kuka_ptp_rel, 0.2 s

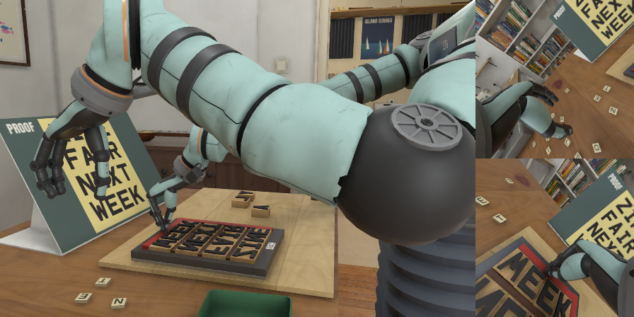R joints 79 2 -70 47 54 -75 92, 603 93 53, 0 0 -100, 100 1 0, 0, tips 10 40 103, 18 39 104, 3 43 106. L joints 39 55 -9 98 78 -98 53, 571 364 201, 0 0 -100, -100 0 0, 48, tips 13 -9 105, 18 -70 105, 4 -70 105. Torso joints 236. Base. Camera 261 720 313, 28 -94 -17, -96 -29 0

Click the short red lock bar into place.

R: PTP_REL {A1 -0.07, A2 -0.06, A3 -0.04, A4 -0.15, A5 -0.10, A6 0.16, A7 -0.05}
R: SET_thumb({thumb_x -0.7, thumb_y -3.3, thumb_z 0.6})
R: SET_index({index_x 0.4, index_y 2.9, index_z 1.0})
R: SET_middle({middle_x -0.4, middle_y 1.7, middle_z 0.2})
L: GRIP(49.0)
